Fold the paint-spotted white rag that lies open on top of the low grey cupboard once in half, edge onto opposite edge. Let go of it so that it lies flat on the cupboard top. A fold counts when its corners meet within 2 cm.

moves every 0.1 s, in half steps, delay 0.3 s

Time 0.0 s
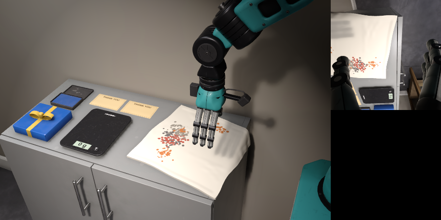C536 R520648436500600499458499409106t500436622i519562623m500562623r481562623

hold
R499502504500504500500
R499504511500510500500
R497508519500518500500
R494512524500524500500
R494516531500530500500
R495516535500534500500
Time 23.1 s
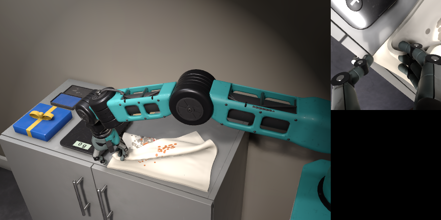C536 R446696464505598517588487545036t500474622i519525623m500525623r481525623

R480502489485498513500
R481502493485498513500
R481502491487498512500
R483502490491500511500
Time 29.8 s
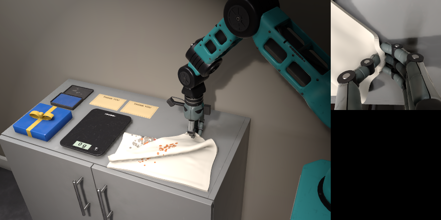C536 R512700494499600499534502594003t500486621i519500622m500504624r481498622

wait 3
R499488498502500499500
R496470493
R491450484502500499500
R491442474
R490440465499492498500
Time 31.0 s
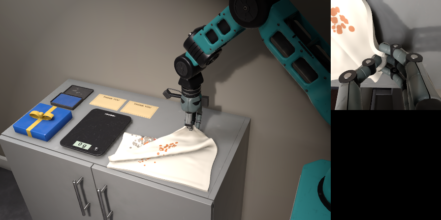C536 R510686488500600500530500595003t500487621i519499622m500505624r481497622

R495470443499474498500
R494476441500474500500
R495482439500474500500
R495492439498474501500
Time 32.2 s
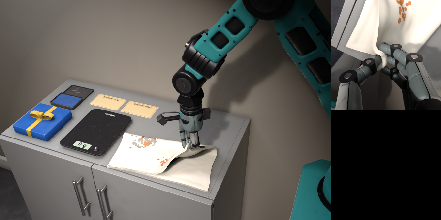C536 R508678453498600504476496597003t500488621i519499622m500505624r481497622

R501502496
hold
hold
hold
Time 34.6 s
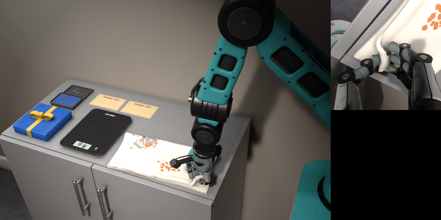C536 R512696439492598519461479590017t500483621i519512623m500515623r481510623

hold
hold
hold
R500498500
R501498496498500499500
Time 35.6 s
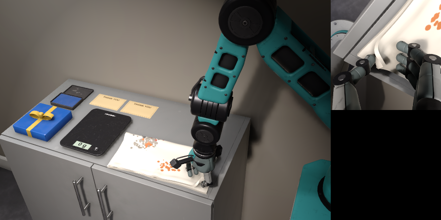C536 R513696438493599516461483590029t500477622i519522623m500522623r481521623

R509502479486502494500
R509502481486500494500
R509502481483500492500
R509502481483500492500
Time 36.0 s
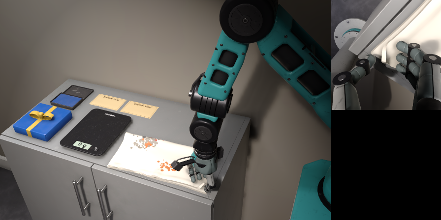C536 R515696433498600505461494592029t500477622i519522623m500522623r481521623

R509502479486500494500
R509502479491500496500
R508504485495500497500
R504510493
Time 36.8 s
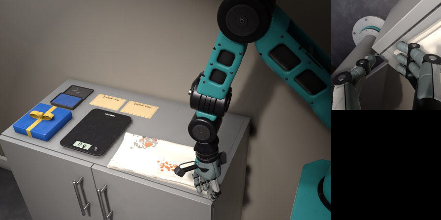C536 R518698426504599491461510591030t500477622i519522623m500522623r481521623

R500464500
R500450500
R499438502
R497426505
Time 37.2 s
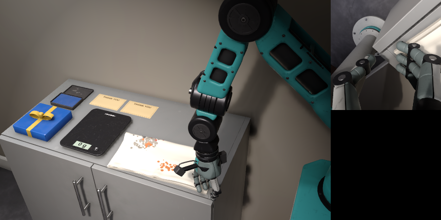C536 R518696426504599491461510591030t500477622i519522623m500522623r481521623

R496422507
R496430507
R498444507
R496460507
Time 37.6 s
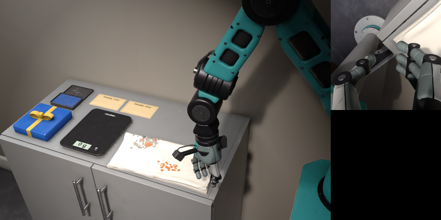C536 R518682427504599491460510591030t500477622i519522623m500522623r481521623

R497476505
R499488502
hold
hold
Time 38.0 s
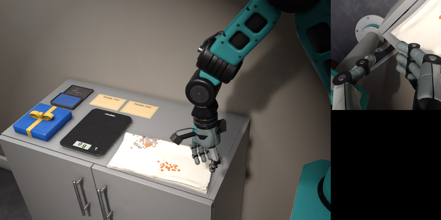C536 R517671428504599491460510591030t500477622i519522623m500522623r481521623

hold
hold
hold
hold
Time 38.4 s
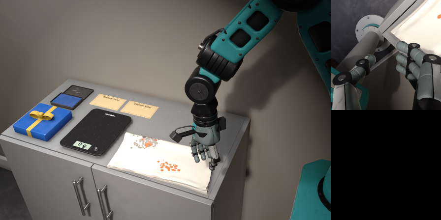C536 R517670428504599491460510591030t500477622i519522623m500522623r481521623

hold
hold
hold
hold
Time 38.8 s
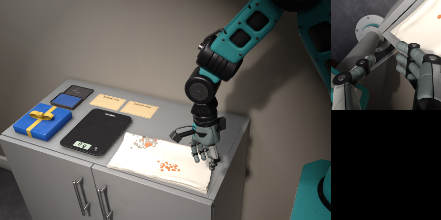C536 R517670428504599491460510591030t500477622i519522623m500522623r481521623

hold
hold
hold
hold
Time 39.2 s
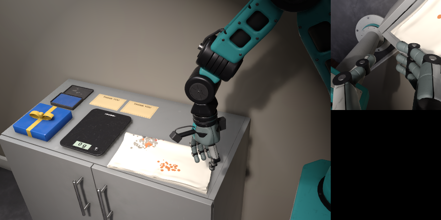C536 R517670428504599491460510591030t500477622i519522623m500522623r481521623

done
